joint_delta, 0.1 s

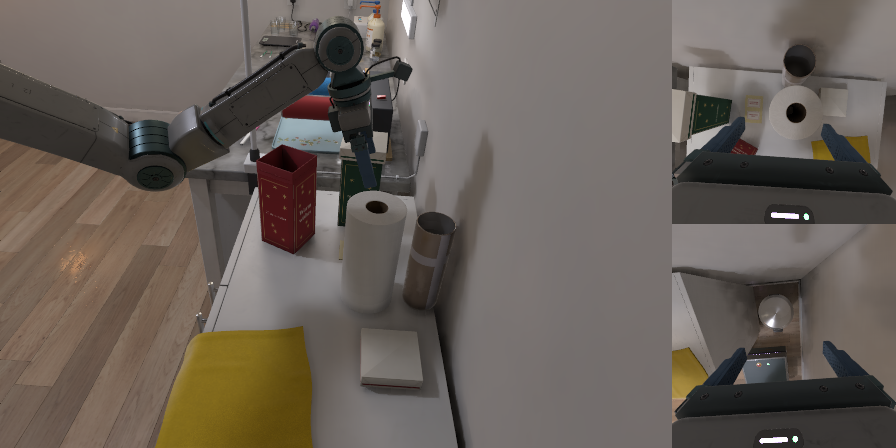R joints 48 0 68 0 -116 0, 724 -239 225, 0 0 -100, 0 -100 0, 110. L joints 45 27 78 25 -107 -6, 718 466 306, 31 -1 -95, -1 -100 0, 110. Torso joints 859. Camera 671 -225 687, -1 80 -60, 100 5 5

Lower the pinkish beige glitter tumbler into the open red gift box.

R501500498500501500500 L518480456475523486500
